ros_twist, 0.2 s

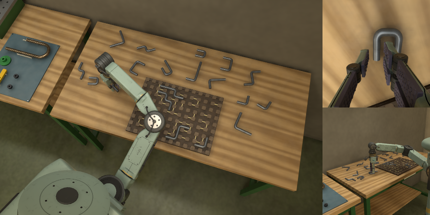R 636 391 40, 0 0 -100, 99 -14 0, 24. Base. Camera 295 -263 1332, 29 27 -92, 63 -78 -3

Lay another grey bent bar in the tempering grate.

twist: {linear: {x: 0.002, y: 0.000, z: -0.055}, angular: {x: 0.00, y: 0.00, z: 0.00}}
gripper: {position: 0.024}
cmd_vel: {linear: {x: 0.000, y: 0.000}, angular: {z: 0.00}}
